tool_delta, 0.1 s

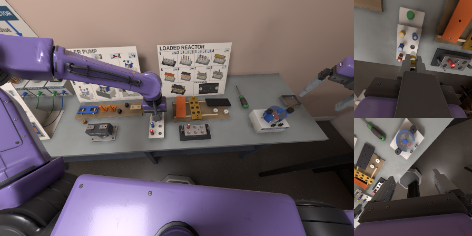R 483 309 265, 0 100 0, 82 0 -57, 94. L -92 497 310, 0 100 1, 100 0 5, 16. Base. Head 5 59. Camera 620, 0 85 52, 100 0 0

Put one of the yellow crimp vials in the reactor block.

R500500500 L495538453500500500497 B500500500
